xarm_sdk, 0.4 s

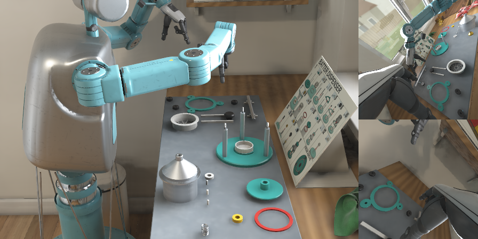R 581 124 168, 4 -1 -100, 30 95 0, 67, tips 15 -8 124, 15 103 125, 6 44 74. L 434 275 271, 1 0 -100, -75 66 -1, 68, tips 15 11 123, 15 -101 125, 6 -43 74. Base. Camera 112 -1586 865, 15 88 -45, 98 -19 -3
right.set_servo_cartesian([581.3, 124.1, 167.9, 179.7, 2.2, 162.5])
right.set_gripper_position(591)
right.move_thumb(15.1, -8.3, 124.2)
right.move_index(15.4, 103.2, 124.6)
right.move_middle(6.0, 43.8, 74.5)
left.set_servo_cartesian([433.7, 274.9, 271.0, -179.7, 0.2, -131.7])
left.set_gripper_position(603)
left.move_thumb(15.3, 10.9, 123.4)
left.move_index(15.3, -101.0, 125.2)
left.move_middle(5.8, -43.3, 74.4)
base.move(0.0, 0.0, 0.0)

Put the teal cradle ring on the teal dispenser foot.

right.set_servo_cartesian([535.5, 142.1, 98.4, 180.0, 0.8, 151.3])
right.set_gripper_position(368)
right.move_thumb(15.3, 8.4, 116.8)
right.move_index(15.4, 82.2, 113.5)
right.move_middle(6.0, 43.9, 74.6)
left.set_servo_cartesian([361.9, 219.8, 271.3, -179.7, 0.1, -139.9])
left.set_gripper_position(457)
left.move_thumb(15.3, -3.3, 124.3)
left.move_index(15.4, -90.5, 126.0)
left.move_middle(6.8, -43.3, 74.4)
